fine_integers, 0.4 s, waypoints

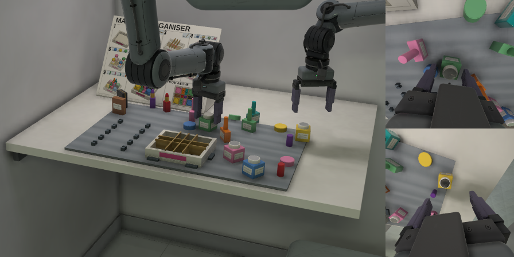R 258 -296 126, 0 0 -100, 0 -100 0, 94. L 382 -3 52, 0 0 -100, -69 -73 0, 64. Base. Camera -1319 312 767, 90 -14 -40, -14 -99 3
25786,-29605,12558,31398,6,13,9400,38233,-292,5165,-29195,11579,5,6382,0,0,0

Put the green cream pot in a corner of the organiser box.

25783,-29609,12554,31409,9,4,9400,38664,-721,5138,-29201,11582,-20,6382,6,12,-2
